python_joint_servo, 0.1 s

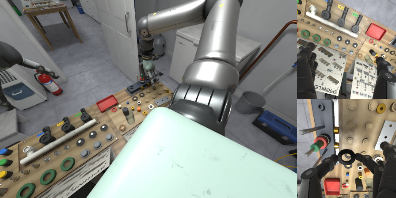R joints -14 113 -2 106 -67 16 -55, 409 -539 134, 0 0 -100, -98 22 0, 34, tips 0 -27 145, 23 78 145, 0 25 146, -23 78 145. L joints 133 -14 -121 57 -83 57 -118, 556 -67 363, 0 0 -100, 0 -100 0, 126, tips 0 76 145, 23 -74 147, 0 -74 147, -23 -74 147. Torso joints 731. Camera 95 -67 623, 33 -52 -79, -84 -54 0
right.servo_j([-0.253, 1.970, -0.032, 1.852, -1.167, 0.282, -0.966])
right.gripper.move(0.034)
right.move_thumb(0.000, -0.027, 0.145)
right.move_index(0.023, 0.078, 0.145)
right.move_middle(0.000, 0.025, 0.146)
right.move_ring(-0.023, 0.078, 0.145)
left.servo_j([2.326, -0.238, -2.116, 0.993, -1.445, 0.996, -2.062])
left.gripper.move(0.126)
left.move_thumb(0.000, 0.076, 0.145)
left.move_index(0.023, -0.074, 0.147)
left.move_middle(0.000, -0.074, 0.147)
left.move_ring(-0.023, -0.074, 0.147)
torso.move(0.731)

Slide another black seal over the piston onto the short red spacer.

right.servo_j([-0.320, 2.040, 0.026, 1.774, -1.155, 0.367, -1.073])
right.gripper.move(0.019)
right.move_thumb(0.000, -0.019, 0.143)
right.move_middle(0.000, 0.012, 0.142)
left.servo_j([2.325, -0.241, -2.120, 0.988, -1.444, 0.999, -2.065])
